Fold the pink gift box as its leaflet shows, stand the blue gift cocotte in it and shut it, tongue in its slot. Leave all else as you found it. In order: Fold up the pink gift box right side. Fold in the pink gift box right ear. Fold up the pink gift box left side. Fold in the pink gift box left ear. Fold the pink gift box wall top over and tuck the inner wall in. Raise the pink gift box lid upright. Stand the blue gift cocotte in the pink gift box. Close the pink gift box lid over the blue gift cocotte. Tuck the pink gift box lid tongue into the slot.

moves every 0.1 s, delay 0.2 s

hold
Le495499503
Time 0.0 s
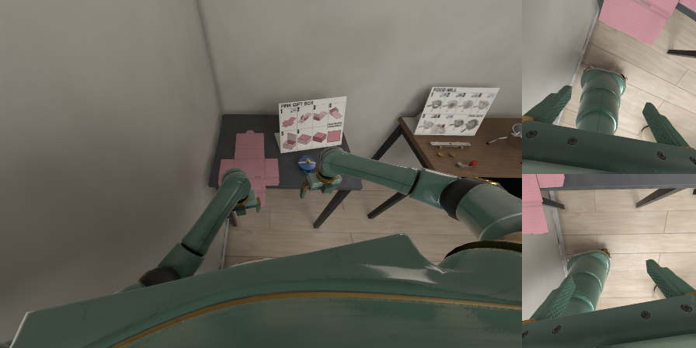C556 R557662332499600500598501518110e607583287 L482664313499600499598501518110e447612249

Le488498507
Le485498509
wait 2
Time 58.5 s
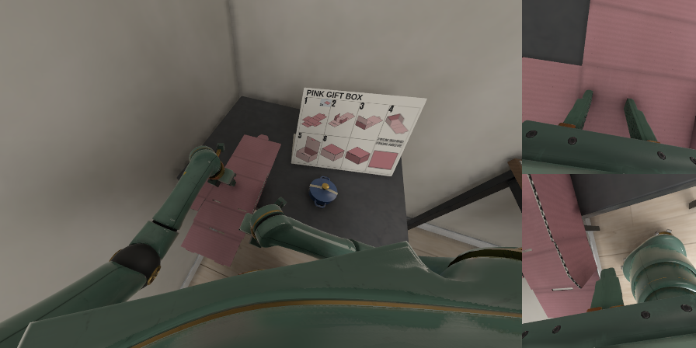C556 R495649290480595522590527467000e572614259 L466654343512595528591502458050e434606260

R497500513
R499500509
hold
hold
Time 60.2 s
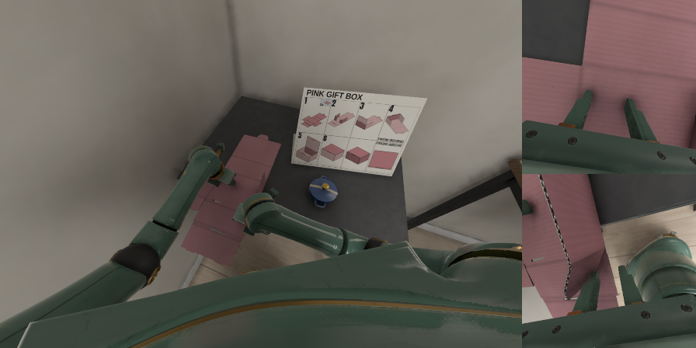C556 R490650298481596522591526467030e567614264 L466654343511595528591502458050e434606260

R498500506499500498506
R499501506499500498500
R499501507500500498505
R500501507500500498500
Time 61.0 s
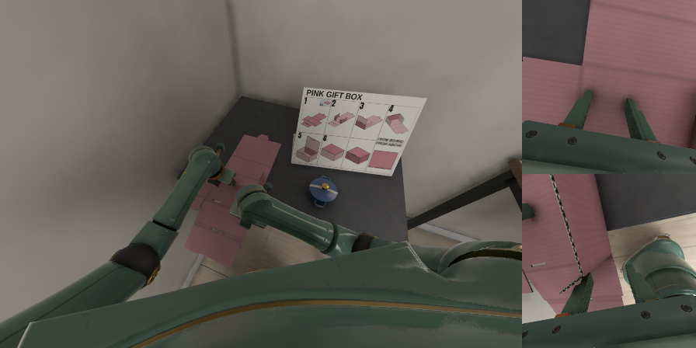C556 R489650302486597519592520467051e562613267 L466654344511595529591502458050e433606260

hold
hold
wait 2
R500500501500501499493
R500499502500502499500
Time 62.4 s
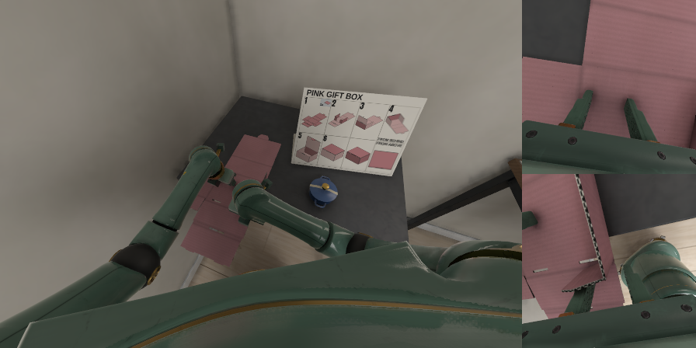C556 R490649303490598519592516465044e559613267 L466654343512595528591502458050e434606260

R502500505497500498500
R502499505497500498500
R502499506497500498494
R502499506496500498500
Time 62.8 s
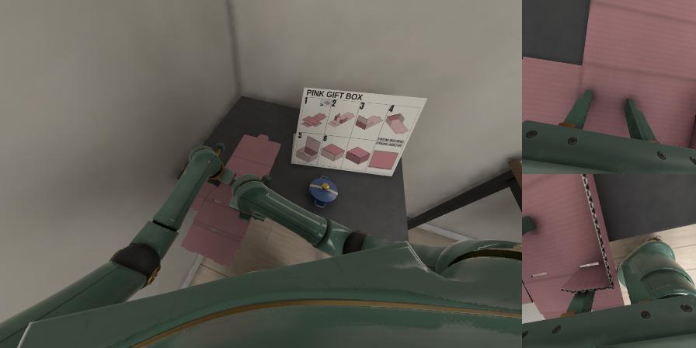C556 R490649305493599515593512465041e557613269 L466654343511595529591502458050e434606260

R501500505496500498500
R501500505496500498493
R501499505496500498500
R501499505496500498500
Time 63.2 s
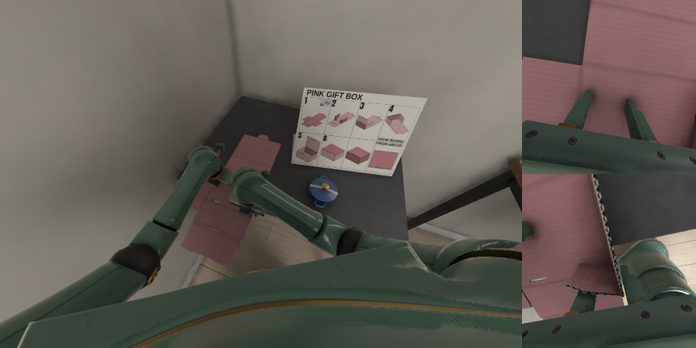C556 R491648308496599509593507464035e554612270 L466654343511595529591502458050e434606260

R501499505496500498492
R502499505497500498500
R502499505498500498493
R503500506499500499494
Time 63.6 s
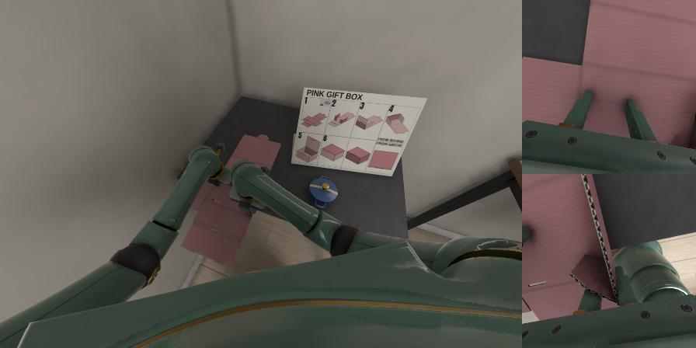C556 R492648309499600503593502464020e551611272 L466654343511595529591502458050e434606260

R503499506
R503499505
hold
hold
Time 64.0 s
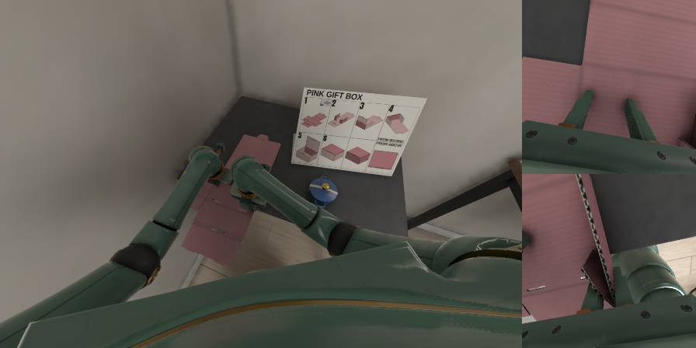C556 R493648311500600501593500464015e550610273 L466654344511595529591502459050e434606260

R500500500500500500497
R500500500500500500496
hold
R499500500500501500503
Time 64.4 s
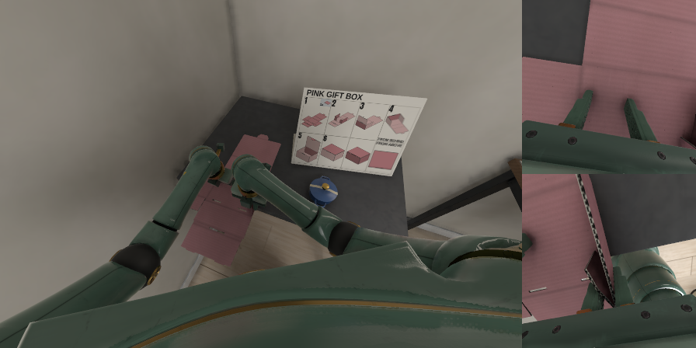C556 R493648312500600501593500464011e551610274 L466654343511595529591502459050e434606260

hold
hold
R498501497501499501512
R496501494503498503524
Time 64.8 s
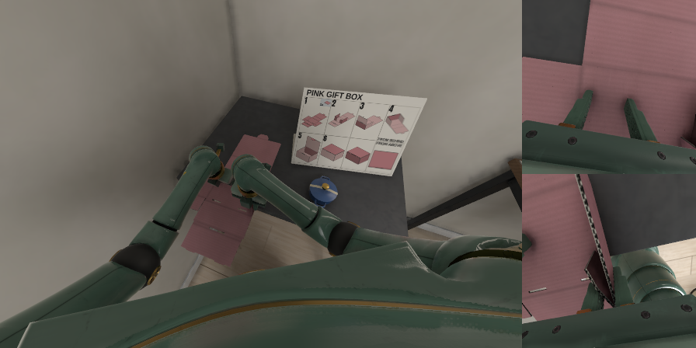C556 R493648312500600501593500464015e550610273 L466654343511595529591502459050e434606260

R497501493505499504500
R497500492506500504506
R497501490508500504500
R496501489510501504500
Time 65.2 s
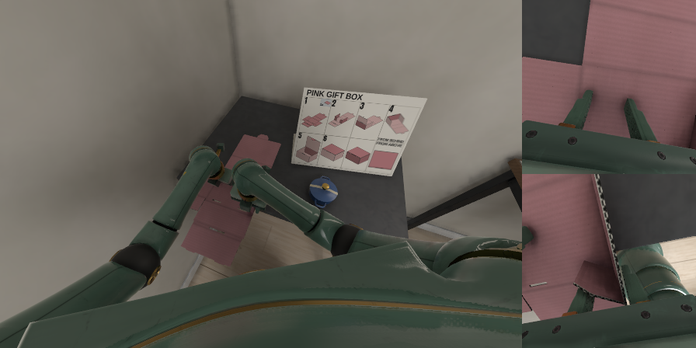C556 R492648310497600505594505465039e553611272 L466654343511595529591501459050e434606260

R497501488508501504500
R496500487505500505495
R497499487503500505500
R497496487502500505500
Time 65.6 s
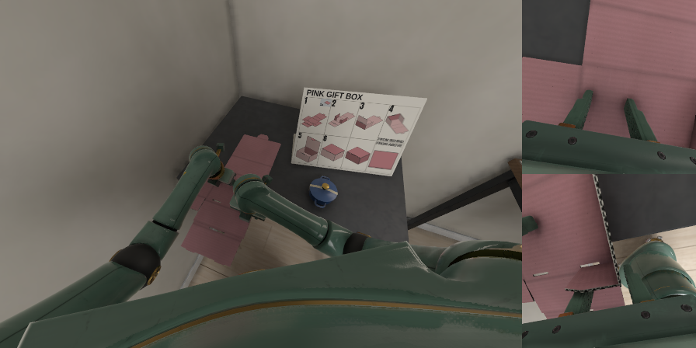C556 R490648305491598517593515466045e558613267 L466654343511595529591502459050e434606260

R499488490e503501495
R501477494e495501495
R502472495e488502492
R502472495e485503489
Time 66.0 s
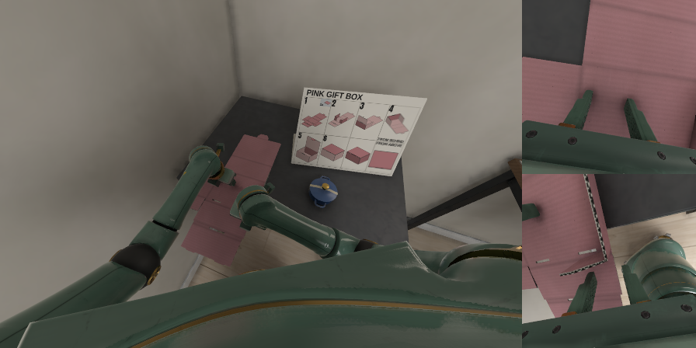C556 R489646299485597521592522466040e561614264 L466654344511595529591502459050e434606260

R502472495
R503474496
R502484497
R501494499
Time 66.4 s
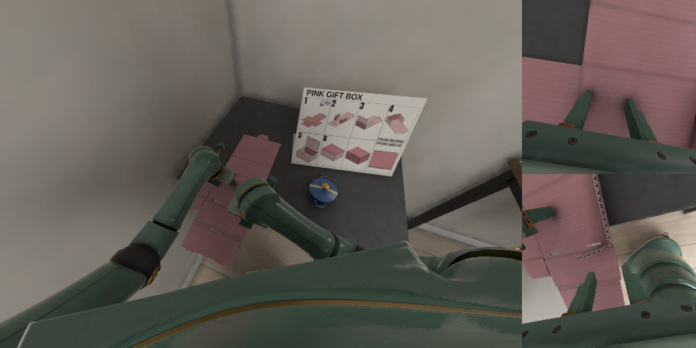C556 R490634297484597521592522467040e555615259 L466654343511595529591502459050e434606260

R500499501
hold
hold
hold
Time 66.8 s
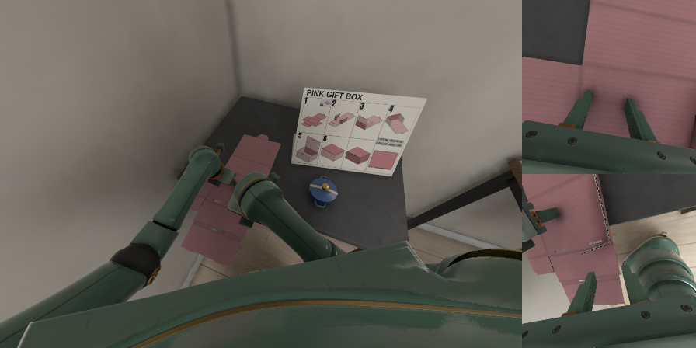C556 R491629296484597521592522466040e551616255 L466654343511595529591502459050e434606260

R503500500501494499500 L499499497
R506499501501487499500 L497492497499500500494
R506498501502484499500 L494487498500499499500
R506498501502484498503e514498514 L490487496501497498493
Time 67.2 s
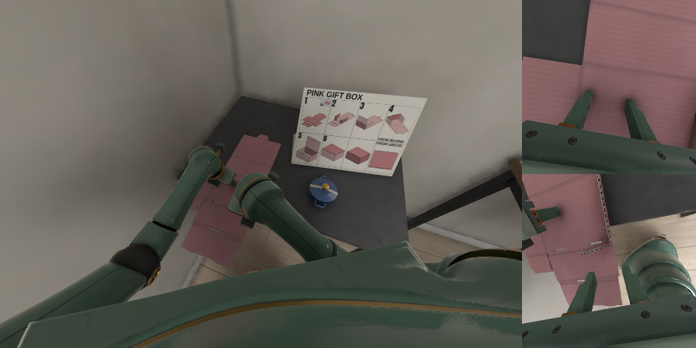C556 R492629296484597520594521472040e552616255 L466653343511595528591501458046e434606260

R505499501501485498500 L485490494501496498500
R505499502501485498500 L481491493501495498493
R505499503502485498500 L480494493501496497500
R504499503502484498500 L481498492501498496493
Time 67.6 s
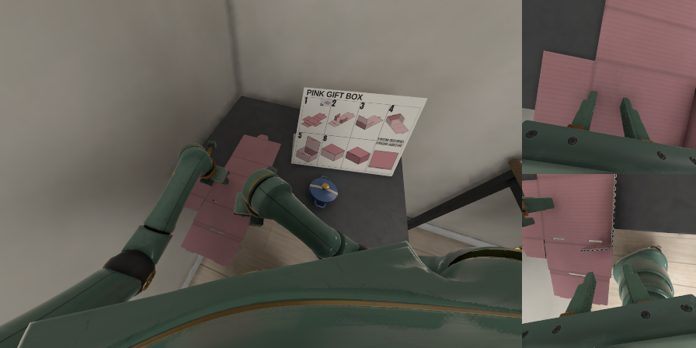C556 R495629297482597518598519499043e558615261 L460647340513595530593499464030e430608256

R504499503501484498500 L481499493502499496500
R504499503501485498500e514494518 L480499494502500496492
R503499503501485499500e517490524 L479500494502500496500
R504499504501485498503e517489524 L479501494502500496494
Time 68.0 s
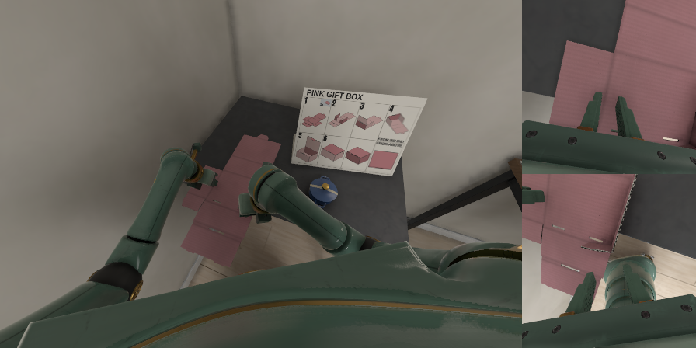C556 R497628299480597516596516523043e563613268 L451646338518593533594494466015e423609250

R504499504502485498500e512492516 L480501494502499496500
R503499504502484498500 L480501494502499495492
R503499504501484499500 L479501495502500495500
R503499505501485499500 L480502496502500496500
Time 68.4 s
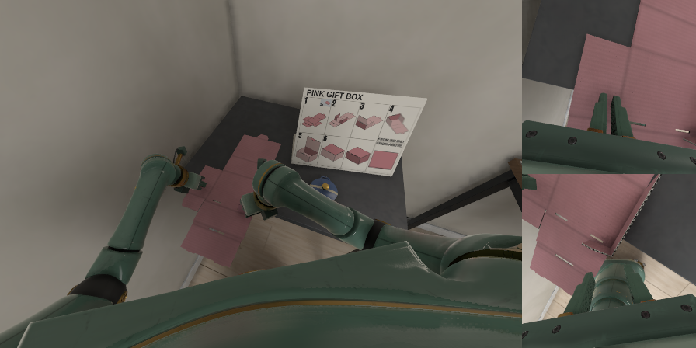C556 R498628300480597515590513542046e568610274 L443647335522591535594490466000e418609246

R503499505501485498500 L482504497502500496500
R503499504502485498503 L483506496502499495500
R502500504502484498500 L484507496502499495500
R502500504502484498500e501498503 L485507496502499496500
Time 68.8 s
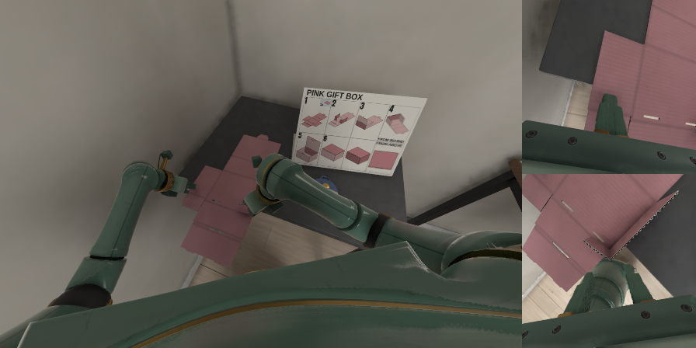C556 R499627303479597511576509565049e571607278 L434649333529587538593484466000e412609240

R503499505501485498500e501498503 L491505498
R503499506501485499500 L497501499
R503499506502485499500 L500499500
R503500505502485498500
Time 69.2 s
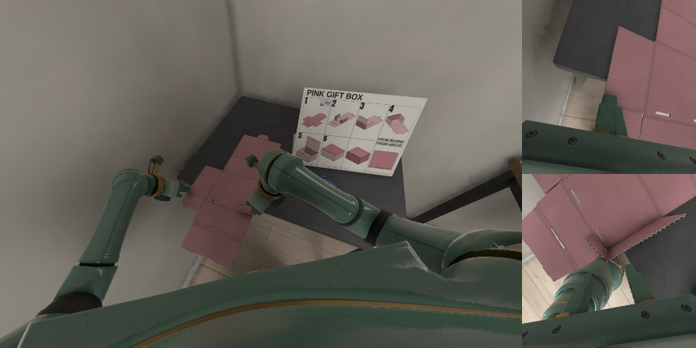C556 R500627306479597508558506581049e572606280 L430651333532586540592481467000e410609238

R502500505501485498500
R501500506501484499500
R501499506501484500500e499500501
R502500506500485500500
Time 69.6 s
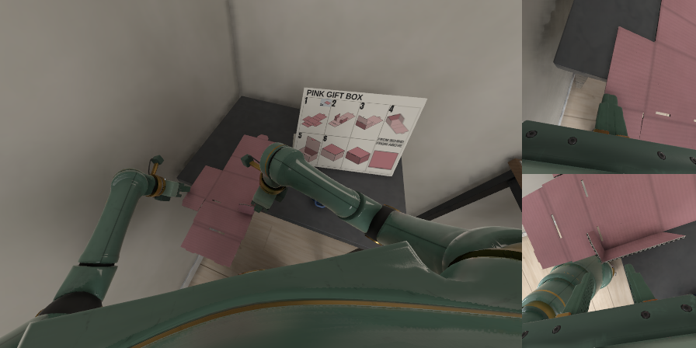C556 R501627308480598506541503591049e573605282 L429651333532586540592481467000e410609238

R501500506500485500500
R500500508500485501500
R500500508500484501500
R501500508501484500500
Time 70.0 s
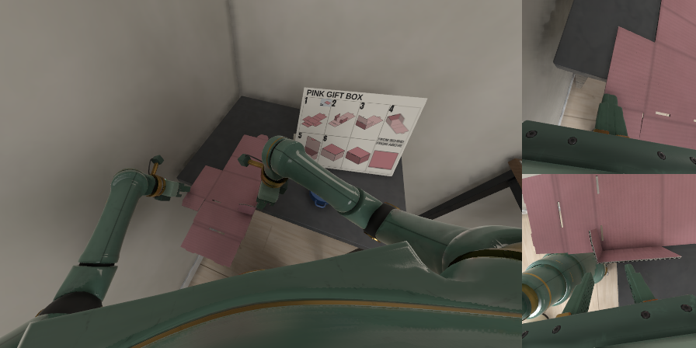C556 R501627312478598500515503599049e572604283 L429651333532586540592481467000e410609238

R500499509501485500500e495498505
R499499510500485500500e493498505
R498500510500485500500e493497505
R498500510500485500500e493497506
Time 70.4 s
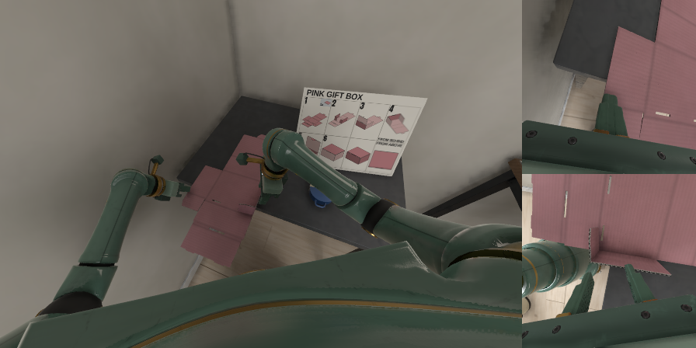C556 R501627316479598495491503600049e571603286 L429651333532586540592481467000e410609238

R498499510500484500500
R498499510501484500500
R497499510501485501500
R497500510500485501500
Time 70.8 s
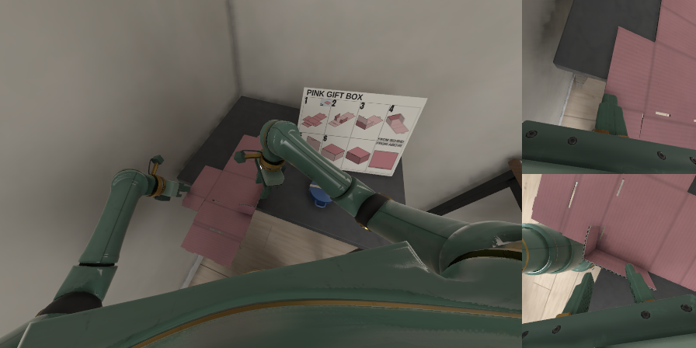C556 R500627320480598491470503595049e568602288 L429651333532586540592481467000e410609238

R497500511500485500500
R496499511501485500500e494490513
R495499511501485500500
R496499511500484500500
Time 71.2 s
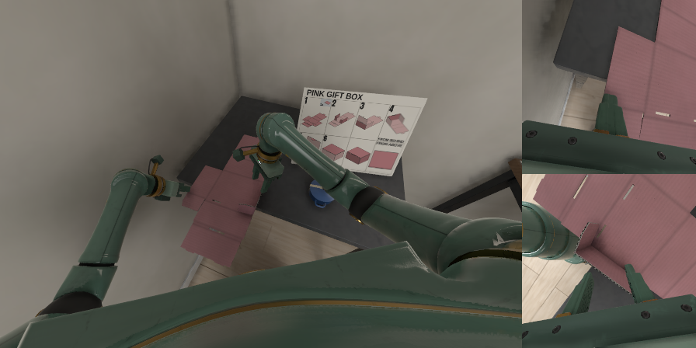C556 R498627325482597487449502586049e565600292 L429651333532586540592481467000e410609238

R496500510500484501500
R496500511501485501500
R494500511499485501500
R492501511498486501500e488488511
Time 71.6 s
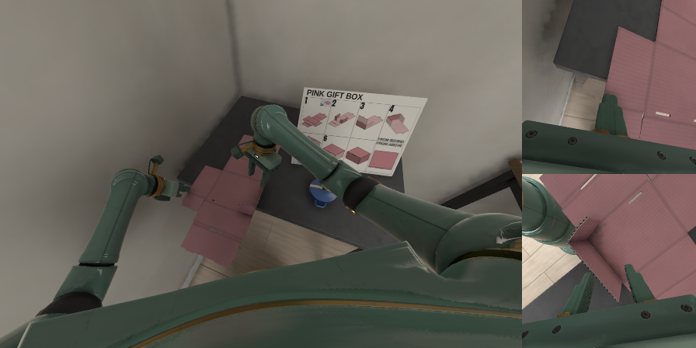C556 R496628330485597483429502571049e561596296 L429651332532586540592481467000e410609238

R489504512497486502500e485488510
R488506514497486503500e478491506
R487507513496487503500
R487509511496487503500
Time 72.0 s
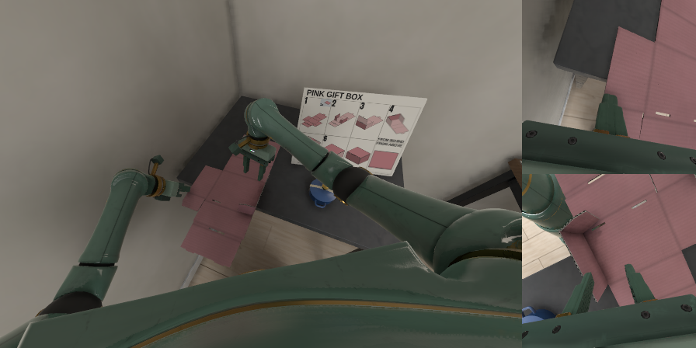C556 R492629335488596476415502553049e555591300 L429651333532586540592481467000e410609238

R490513506497489503500
R494516503498492502500
R496521502500496501500
R497525502
